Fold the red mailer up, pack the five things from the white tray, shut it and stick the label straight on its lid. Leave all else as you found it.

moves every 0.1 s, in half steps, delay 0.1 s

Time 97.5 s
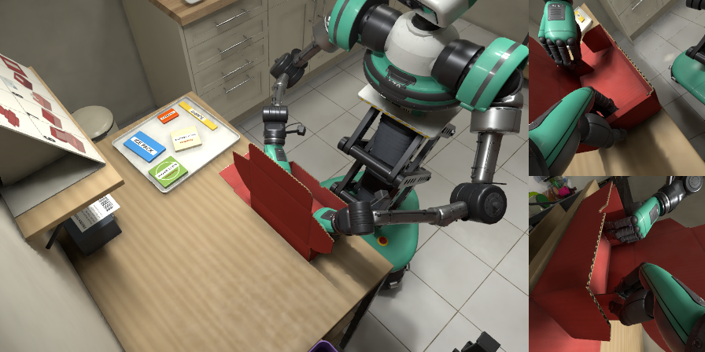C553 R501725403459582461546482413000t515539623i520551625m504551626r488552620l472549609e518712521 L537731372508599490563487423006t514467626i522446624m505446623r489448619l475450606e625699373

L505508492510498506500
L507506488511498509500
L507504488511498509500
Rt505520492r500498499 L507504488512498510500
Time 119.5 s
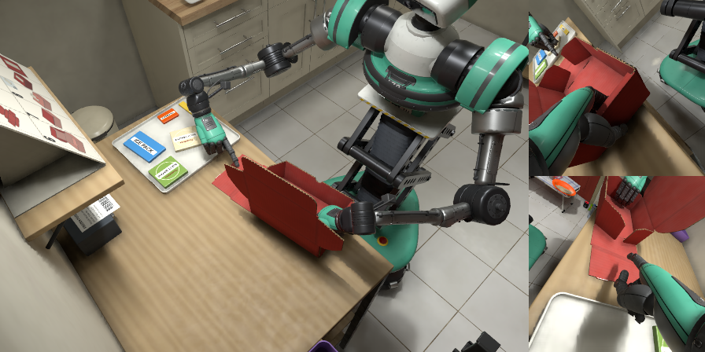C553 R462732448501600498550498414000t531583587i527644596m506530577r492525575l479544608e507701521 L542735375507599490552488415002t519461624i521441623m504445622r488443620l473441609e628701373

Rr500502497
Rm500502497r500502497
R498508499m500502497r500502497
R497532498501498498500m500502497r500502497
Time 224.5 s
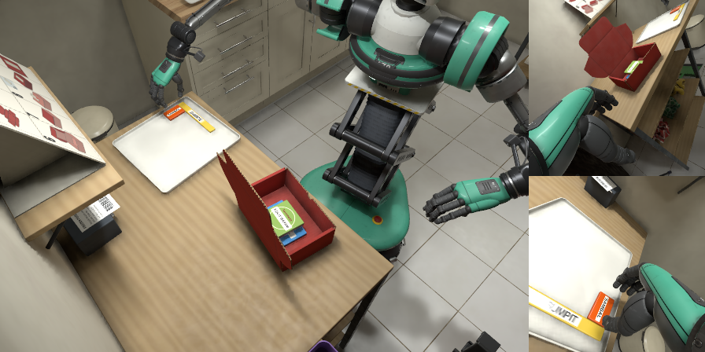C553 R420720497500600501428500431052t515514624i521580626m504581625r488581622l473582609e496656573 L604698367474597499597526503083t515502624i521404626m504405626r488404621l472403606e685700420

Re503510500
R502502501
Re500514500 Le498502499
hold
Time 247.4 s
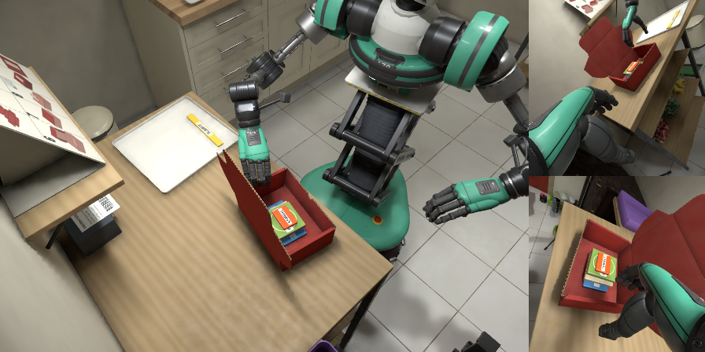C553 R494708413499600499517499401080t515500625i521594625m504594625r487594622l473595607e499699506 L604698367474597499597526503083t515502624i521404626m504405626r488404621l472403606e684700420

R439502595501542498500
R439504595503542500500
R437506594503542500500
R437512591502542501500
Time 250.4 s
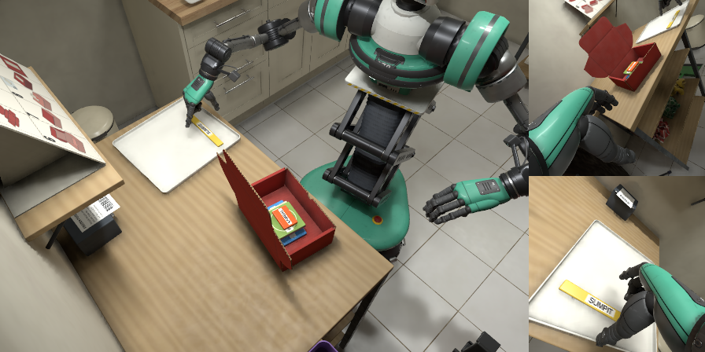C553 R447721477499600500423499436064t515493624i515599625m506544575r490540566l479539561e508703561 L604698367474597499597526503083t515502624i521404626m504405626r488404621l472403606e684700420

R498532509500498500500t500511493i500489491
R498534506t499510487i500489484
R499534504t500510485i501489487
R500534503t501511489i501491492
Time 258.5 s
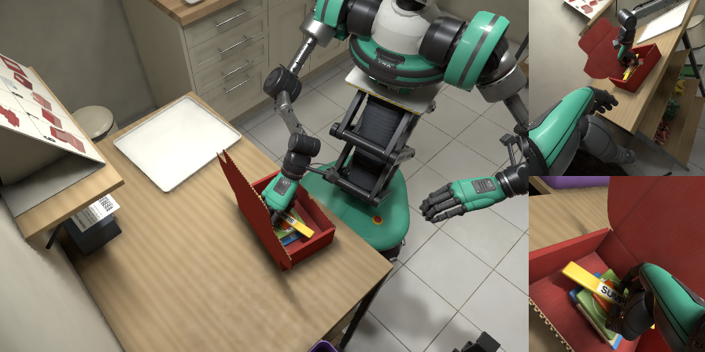C553 R509726383500600500436500423011t517529607i518564607m506545564r490542558l478541552e512699485 L601697368475597499597526503083t515502624i521404626m504405626r488404621l472403606e684700419

R500454500t500497500i500502500 L479498509
R500412503t500497500i500503500 L479498509
R508400525496494502500t499495500i499506500m500500502r500499501l500500501 L479498509
R515414550493486505500t499494500i499507500m500499505r500500503e465494528 L479498509
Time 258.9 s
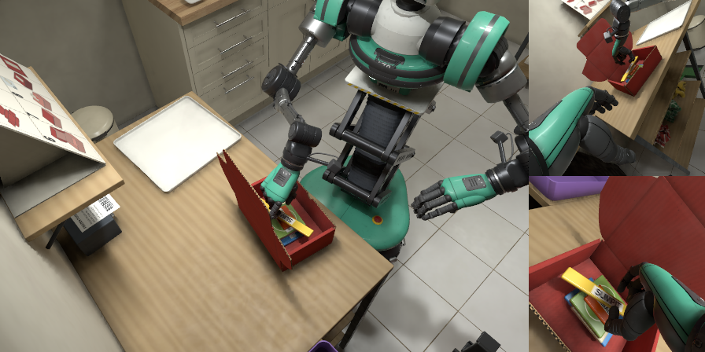C553 R509714384499600499437499423016t517525607i518567608m506545565r490542558l478541552e511696483 L597697370475597499597525503083t515502624i521404626m504405626r488404621l472403606e683700418

R521444579489480506500m500499507r500500504l501497503e458514561 L479496509
R524468600486474507500r500500504l501498504 L478496510
R526478607485472508500m500500504r500500503l501498503 L478496510
R528482609487470510500m500500503r500500502 L479498509
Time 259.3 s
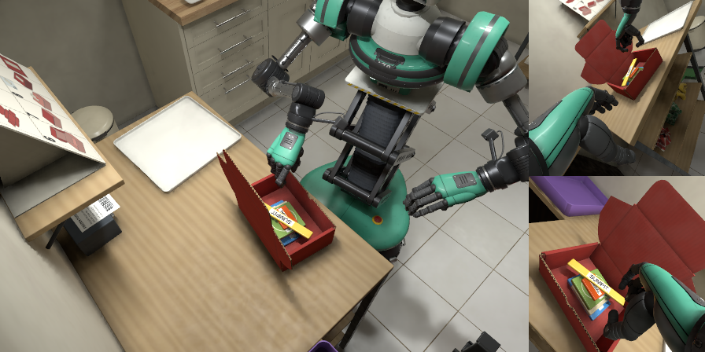C553 R515702405494599487452486413024t517520607i517573608m506544572r490542563l479538556e501700502 L591697372475597499597525503083t515502624i521404626m504405626r488404621l472403606e682699416

R529482607487470510500r500500502l500500502 L481498507
R526484599486474507500 L482498508
R516490561493484502500 L488498505
R507498522r500499501l500501501 L496500502
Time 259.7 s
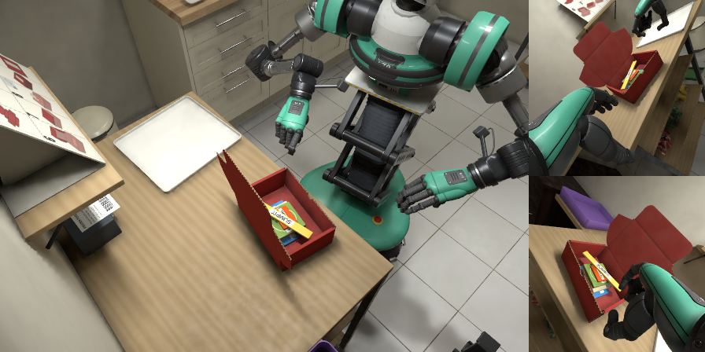C553 R520699424492597476469475408024t517520607i517573608m506544574r490542565l478538558e497702523 L588696374475597499597526503083t515502624i521404626m504405626r488404621l472403606e681698414

hold
hold
Rr500499501l501500501
hold
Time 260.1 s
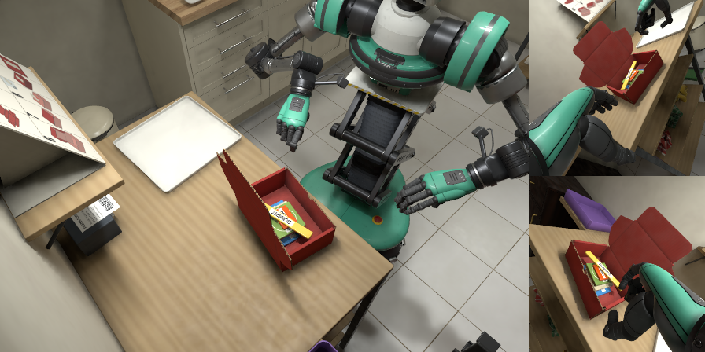C553 R520699424493597477470476408024t517520607i517573608m506544574r490541565l478539559e497702523 L588696373474597499597526503083t515502624i521404626m504405626r488404621l472403606e681699414

L500498503
hold
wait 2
Rt500499504i499503506m500500505r500500501
Rt502491513i500513515m499503521r500498511l500499504
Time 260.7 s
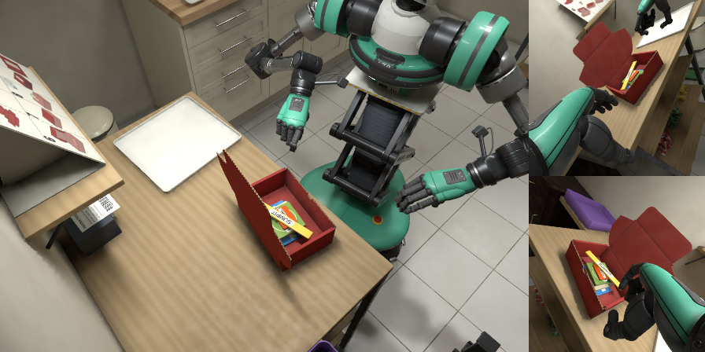C553 R520699424493597477470476408024t517520607i517574608m506544574r490540566l479539560e497702523 L588696374474597499597526503083t515502624i521404626m504405626r488404621l472403606e681699414

Rt500479517i501525516m498524542r498512541l501501525
Rt498472511i503526508m498554543r497541553l497523545
Rt499478503i505516501m499551526r497565539l492558538
Rt499489499i504505500m500533507r500547515l491559517
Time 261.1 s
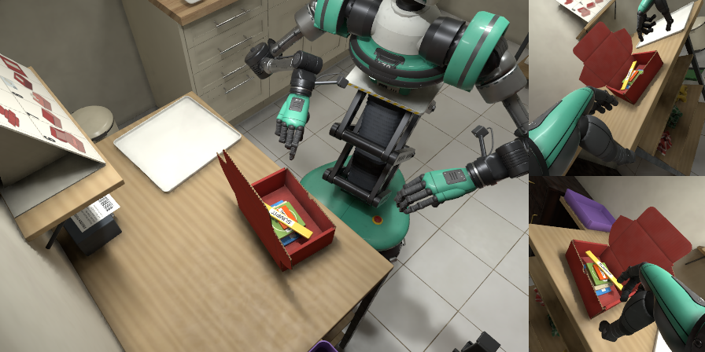C553 R520699424493597477470476408082t516495624i518602624m504581623r487564618l477549599e497702523 L588696374474597499597526503083t515502624i521404626m504405626r488404621l472403606e681699414

Rt499496499i502502500m500516500r501523500l496540496
Rm500509500r500511498l500515494
Rr500508498
Rl501502499
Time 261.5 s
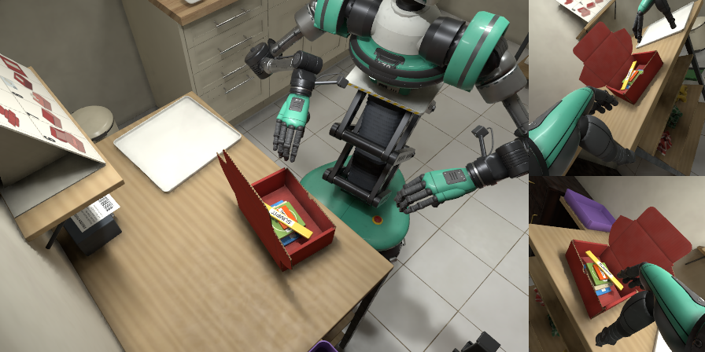C553 R520699424493597477470476408096t515488623i521606624m504605625r488602623l471602604e497702523 L588696374474597499597526503083t515502624i521404626m504405626r488404621l472403606e681699414

B501504496
Rl500501500 B503514486
B506527473
B509539461
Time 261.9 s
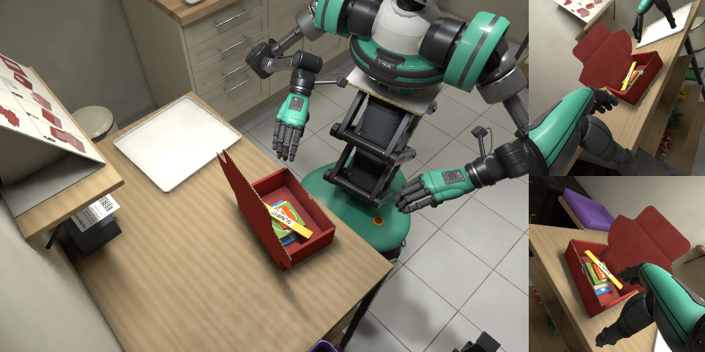C553 R520699425493597477468476408096t515488623i521606624m504606625r488607621l472604602e499702523 L586696373475597499597525501083t515502624i521404626m504405626r488404621l472403606e681699411

B511548452
L504502495 B513554446
B515557443
B515557442
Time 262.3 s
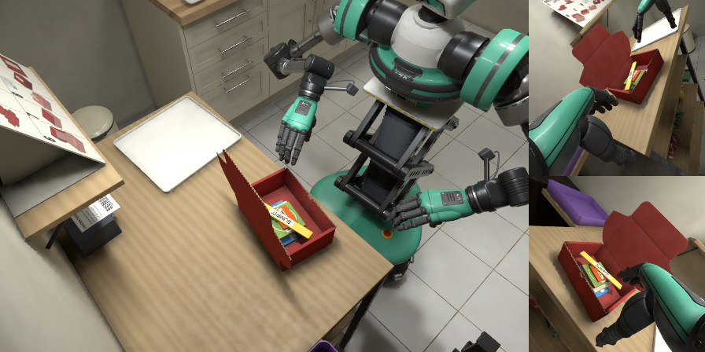C553 R523699420489597479456476414096t515488623i521606624m504606625r488607621l472603603e515702521 L582696359475597503596526488083t515502624i521404626m504405626r488404621l472403606e680699385

B513554445
B511548452
B509539462
B506527473
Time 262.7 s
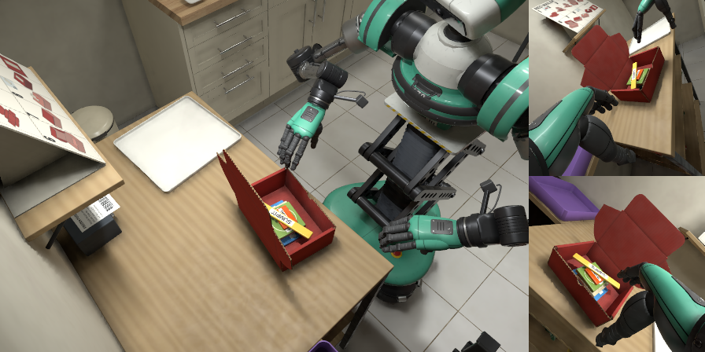C553 R524699414486597481442476422096t515488623i521606624m504606625r488607621l472603603e534702516 L573697345475597508593526473083t515502624i521404626m504405626r488404621l472403606e674699355

B503514485
hold
hold
hold
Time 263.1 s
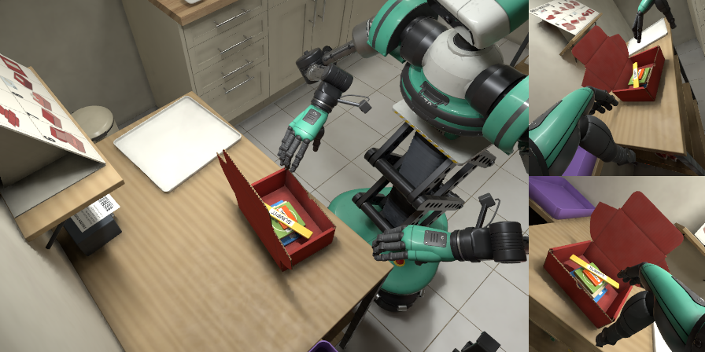C553 R524699413485597482438476425096t515488623i521606624m504606625r488607621l472603603e539702514 L569696342476597509591526468083t515502624i521404626m504405626r488404621l472403606e670699346

hold
hold
hold
hold
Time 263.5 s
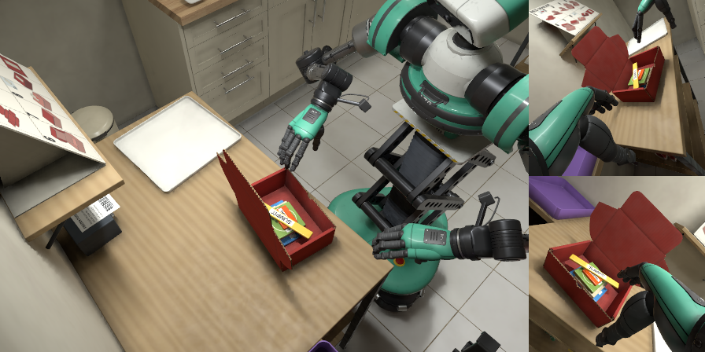C553 R525699413485597482438476425096t515488623i521606624m504606625r488607621l472603603e539702514 L569696342476597509591526468083t515502624i521404626m504405626r488404621l472403606e671699346

hold
hold
hold
hold
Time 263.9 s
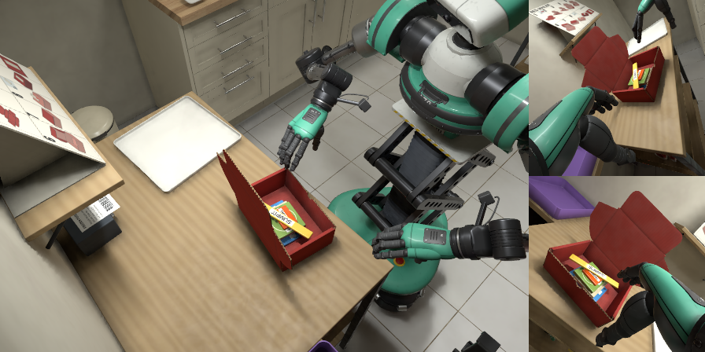C553 R524699414485597482438476425096t515488623i521606624m504606625r488607621l472603603e539702514 L569696342476597509591526468083t515502624i521404626m504405626r488404621l472403606e671699346

hold
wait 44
R496508488500502500500t500511501i500495501m500495500r500494500l500495503 L466498482513490498500t500494500i500505500m500505500r500506500l500505502
R493514476499504502500t500516501i500489501m500489500r500488500l500491505 L434498464527480495500t500489500i500510500m500510500l500509503
R489518471497504501500t500516501i500488501m500488500r500488500l500490505 L420500455534476495500t500495500i500501500m500500499l500504502
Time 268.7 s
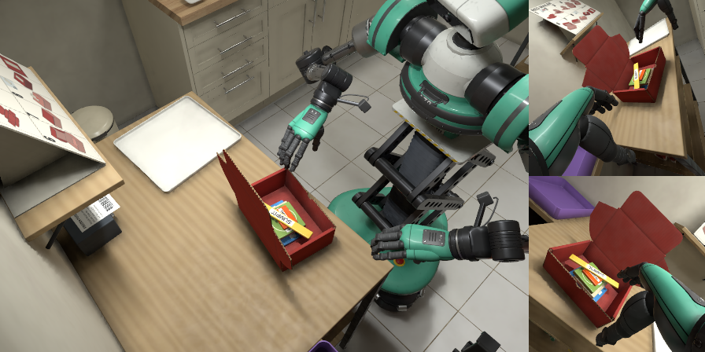C553 R524700413485597482438476426096t515491623i521604625m504605625r488605622l472602604e539703513 L566696341476596512592526471081t515501624i521405626m504406626r488406621l472404607e668698345

R489518471497504501500t500513500i500488500m500488500r500488500l500490504 L420500457533474497500t501485500i500506500m500503499r500505500l500504501
R492518474499504502500t500514500i500488500m500488500r500488500l501490502 L421500460533474497500t500498500i500503500m500503500
R495520477499504502500t500513500i500489500m500488500r500488500l501488501 L423500458533474497500i500503500
R494524481497504501500t500512500i500489500m500488500r500488500l500490500 L425500459533474497500t500498500i500501500m500501500
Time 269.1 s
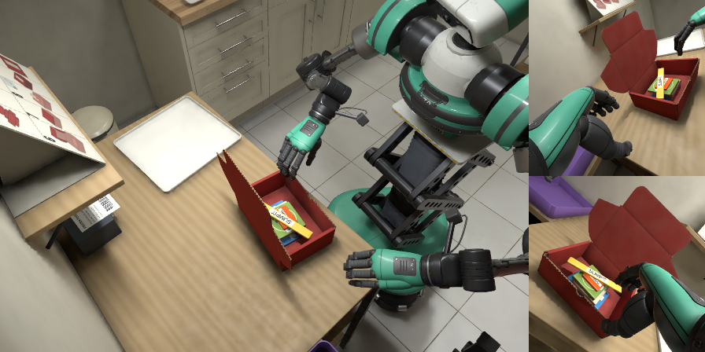C553 R522704406483597481436475428063t515511624i521587626m504589625r488588622l472587610e540704508 L549696333477592532596526495060t515488625i521413626m504412625r488413621l473411609e652696341

R495528483497504503500t500508500i500488500m500488500r500488500l500491499 L425502459533474497500t500502500m500501500
R495530490497504503500t500501500i500490500m500489500r500494500l500497500 L423504458531474496500
R498532495t500501500m500495500r500495500l500496500 L425506461531474496500t500503500
R501532498500502500500i500499500m500500499r500497500 L426506463533474497500i500501500
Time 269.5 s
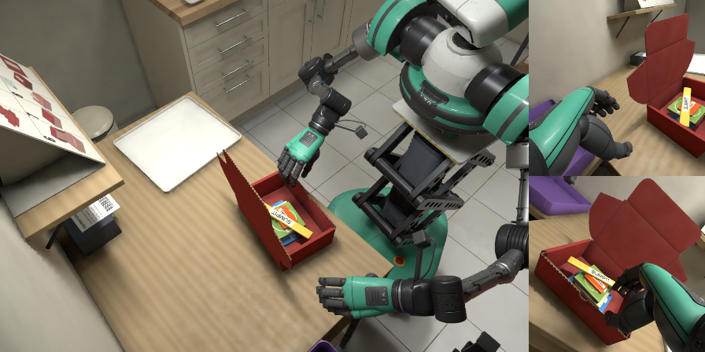C553 R521710403481596480434473430037t515522624i521573626m504573625r488574622l473576609e542707507 L532697325474583549596520518062t515491625i521414626m504414625r488414621l472412609e636694341

R502526501t500507499i500497499m500500499 L425506465533474497500
R502522501t500499500i500499500m500500501 L423510471531474496500
R500520500t500502500i500497500m500498501 L423512479531474496500
R499518502t501504500i500497500m500497500 L419510495525478496500
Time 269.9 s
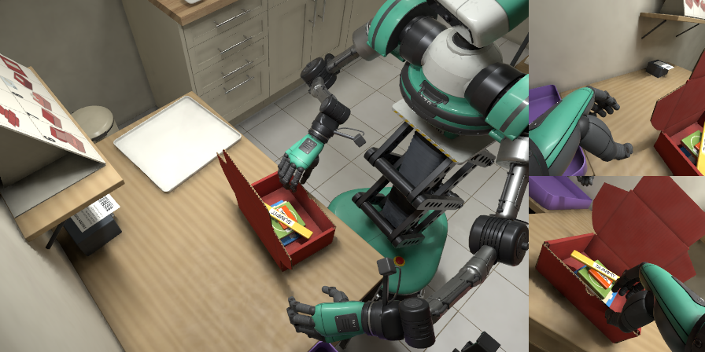C553 R521716402481596480433473431032t515525624i521569625m504572625r488571622l473573609e544709509 L515698318467570563592509539062t515492625i521415626m504414625r488414621l472412609e620689344

R499518502t500500501i500501500m500499499 L418508511518484498500
R499518502t500498500 L427504540509490499500
R500516500 L442502562
R502508501 L467500546
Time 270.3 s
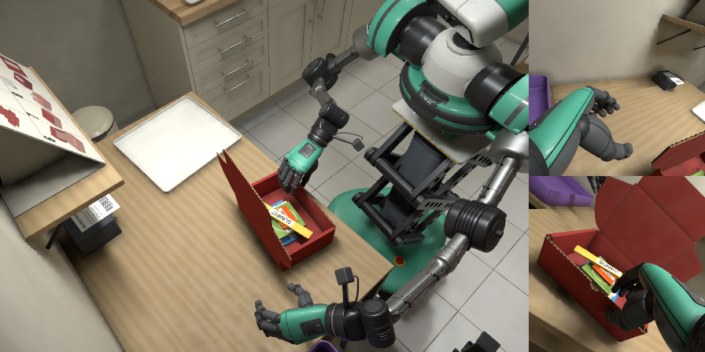C553 R520720402481596480433473431031t515524625i521569625m504570625r488571622l473573609e545710510 L498699322461561569587500549062t515492625i521415626m504414625r488414621l472412609e607681349

L490500518500500500500
hold
hold
R500500500 L500498500
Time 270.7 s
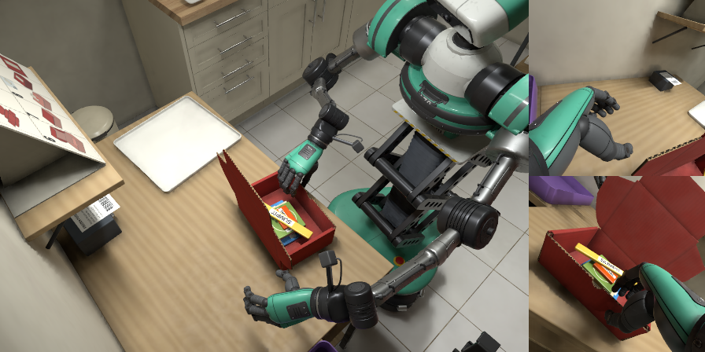C553 R521721402481596480433473431033t515523624i521570625m504571625r488571622l473573609e546710510 L494700328461561569587500550062t515492625i521415626m504414625r488414621l472412609e605683351

hold
hold
L501498498
hold
hold
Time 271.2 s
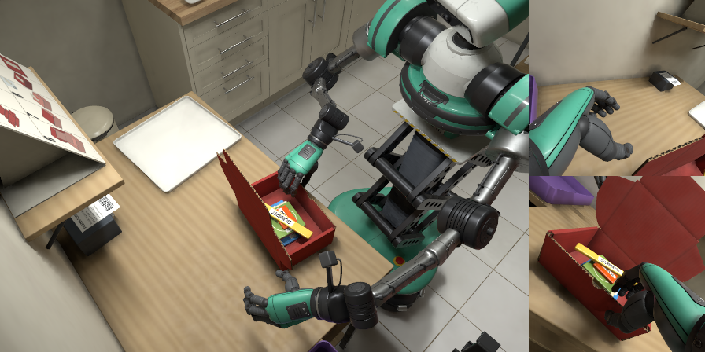C553 R521721402481596480433473431033t515523624i521570625m504571625r488571622l473573609e546710510 L494699328461562568587500550062t515492625i521415626m504414625r488414621l472412609e605683351

L500500500
hold
R502500501t500504500i500495500m500496500r500495500l500496500 L504498501
R508500503 L511498506
R511498506t500504500i500495500m500496500r500495500l500495500 L518500509
R511498506t500504500i500495500m500496500r500495500l500495500 L520500509
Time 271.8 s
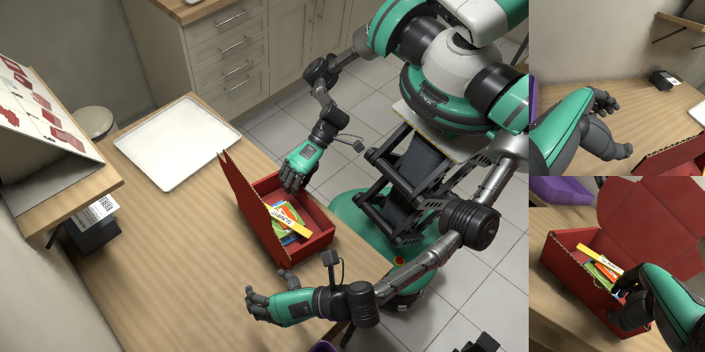C553 R522721403481596480433473431026t515526624i521566625m504567625r488567622l472570609e546710511 L496699328461562568587500550062t515492625i521415626m504414625r488414621l472412609e606684350

R509500505i500495500m500496500r500495500l500495500 L519498511
R507502505t500503500i500495500m500496500r500495500l500494500 L518498510
R504504501t500503500i500494500m500496500r500495500l500494500 L529498519
R502506501t500504500i500494500m500496500r500495500l500494500 L548496534
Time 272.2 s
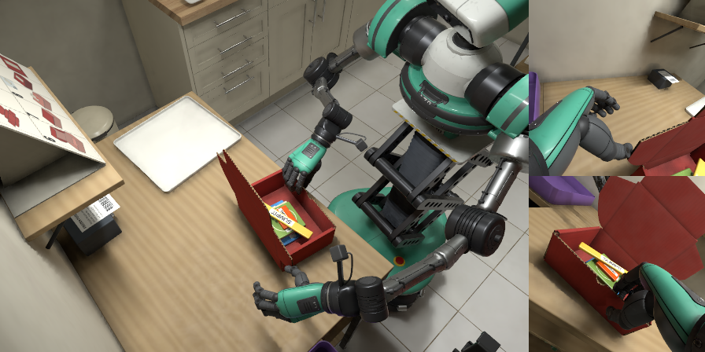C553 R523722404481596480433472431015t515530624i521559626m504562625r488560622l472562610e547710512 L501699331461562568587500550062t515492625i521415626m504414625r488414621l472412609e614691349

R502504501t500504500i500494499m500496500r500495500l500494500 L556498547
Rt500504500i500494499m500496500r500495500l500494500 L546500556500502500500
Rt500504500i500495500m500496500r500495500l500495500 L526502558
Rt500500499m500496501r500496500 L506502555
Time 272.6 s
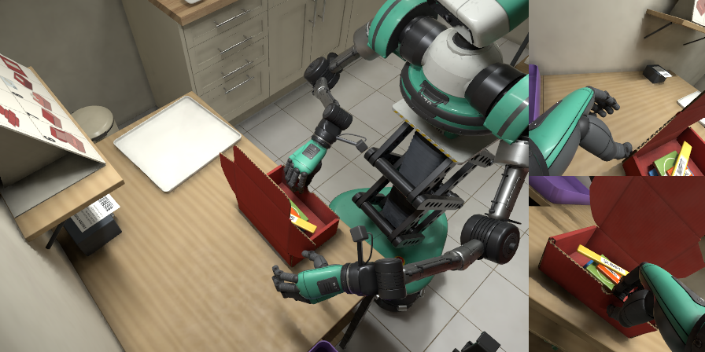C553 R524722404481596480433473431006t515533625i521552625m504557625r488554622l472554610e547711512 L511699342460562568587500550061t514490625i521415626m504414625r488414621l472412609e625701349

Rt500499500m500496500 L494502549t501502500
Rm500495500 L486502546t501503500
Rt501507499i500497499m500500499r500496500l501496500 L476500538t501504500
Rt502517495i499493497m500499498 L465496532
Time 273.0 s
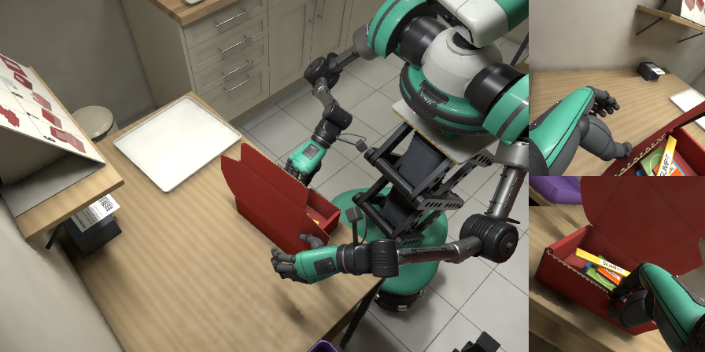C553 R523722404481596480433473431006t514531625i521550625m504552625r488551622l472553610e547711512 L509699351461562568587500550060t514490625i521415626m504414625r488414621l472412609e625703351

Rt504527490i499488494m500497497 L454494522
Rt505532486i499486493m500494497r501495498l501498499 L443494512
Rt504530487 L440496502
Ri498484493r501494497l501497499 L441500492
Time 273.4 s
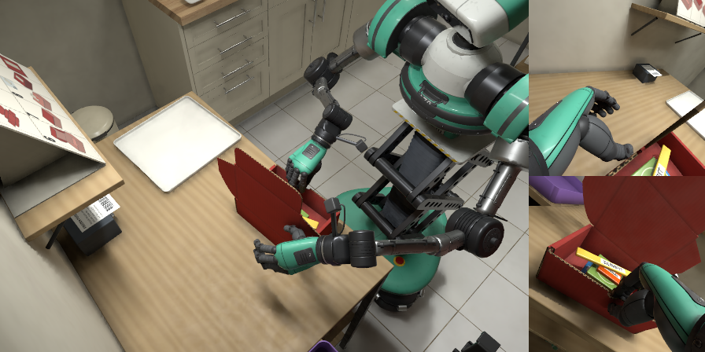C553 R523723404481596480433473431000t514536624i520548624m504550623r488549622l472551610e547711512 L498698355461561569587500549064t515493625i521415626m504414625r488414621l472412609e617700354

L451502489t500499500
Ri500484492l501497499 L466502488
L503498492
L550492503t500499500
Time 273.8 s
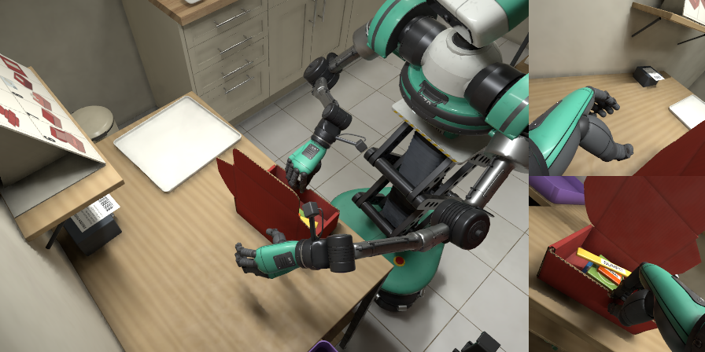C553 R523722404481596480433473431000t514536624i520548625m504549623r487548622l472550610e547710512 L490699353461562569587500549063t515493625i521415626m504414625r488414621l472412609e608695356

L577494497
L577496480e569524473
L562498462
L547500451
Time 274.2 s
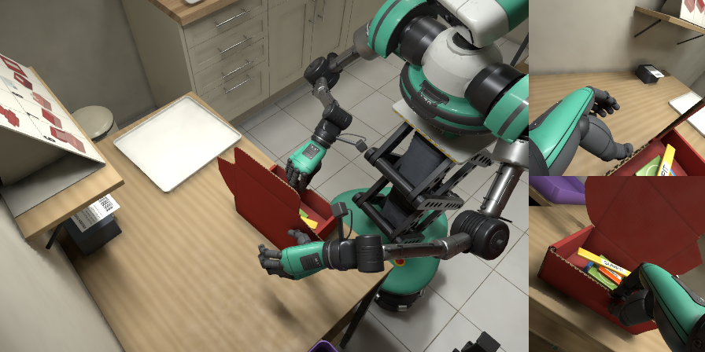C553 R523722404481596480433473431000t514536624i520548625m504549623r487548622l472550610e547711512 L504698350460562568586500550062t515492625i521415626m504414625r488414621l472412609e619700352

L529500459
L512498479
hold
hold
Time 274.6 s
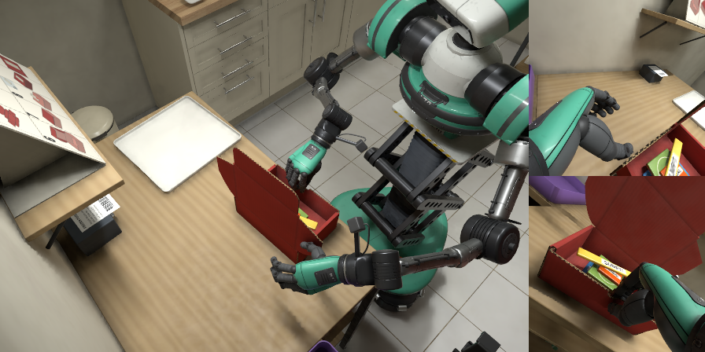C553 R523722404481596480433473431000t514536624i520548625m504549623r487548622l472550610e547711512 L509698343461561568587500550062t515492625i521415626m504414625r488414621l472412609e624700349

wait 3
R500498500 L502500501
hold
hold
L500500500
hold
R500496500 L503500499
Rt503528487l500498499 L512500489
L522500478
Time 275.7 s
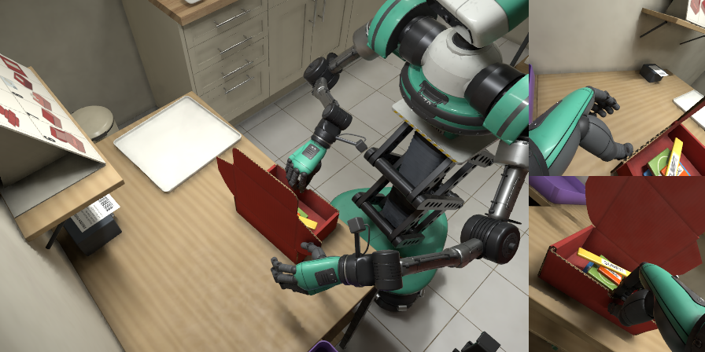C553 R523722404481596480433473431000t514536624i520548625m504549623r487548622l472550610e547711512 L510698343461561568587500550062t515492625i521415626m504414625r488414621l472412609e624700349

L528500476
L528502480
L531502502
L531500528
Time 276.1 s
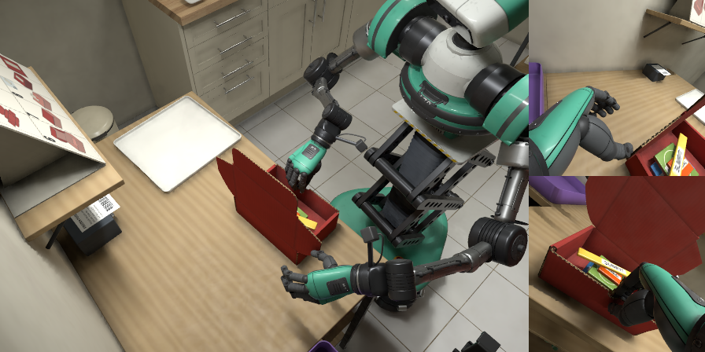C553 R523722404481596480433473431000t514536624i520548625m504549623r487548622l472550609e547711512 L515699338461561568587500550062t515491625i521415626m504414625r488414621l472412609e628700348

L527502539
L519502543
L510502544
L501500540t501503500
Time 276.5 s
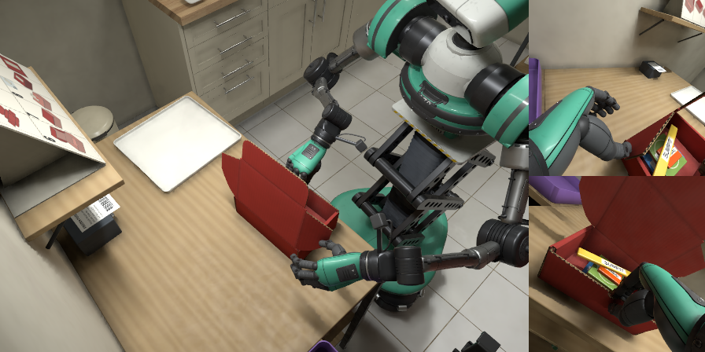C553 R523722404481596480433473431000t514536624i520548625m504549623r487548622l471550609e547711512 L521699346460561568587500550060t514490624i521415626m504414625r488414621l472412609e635704349

L496500535t502504500
L495500526
L497500516t503504500
Rt502528488r501494497l502498499 Lt504504500
